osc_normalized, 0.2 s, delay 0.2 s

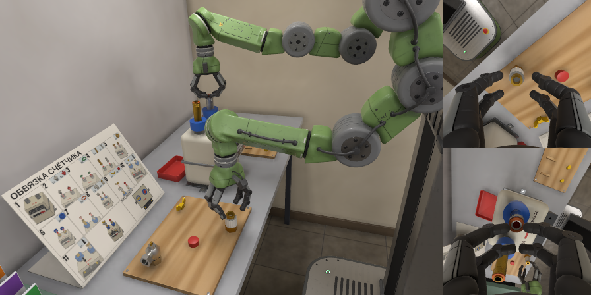R 605 -104 999, 0 1 -100, -94 -34 0, 19, tips 18 -18 131, 18 17 131, -18 10 127, -18 -9 127. L 426 216 793, -1 0 -100, 64 77 -1, 47, tips 18 32 147, 18 -32 147, -18 -32 146, -18 31 147. Base. Camera 147 891 1370, 35 -81 -46, -93 -36 -7

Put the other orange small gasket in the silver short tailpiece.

[0.001, 0.000, -0.008, 0.000, 0.000, 0.000, 0.68, 0.000, -0.025, 0.009, 0.000, 0.031, 0.012, 0.000, 0.010, 0.000, 0.000, -0.006, -0.001, 0.000, 0.000, 0.000, 0.000, 0.000, 0.000, 0.24, 0.000, 0.000, 0.000, 0.000, 0.000, 0.000, 0.000, 0.000, 0.000, 0.000, 0.000, 0.000, 0.000, 0.000, 0.000]
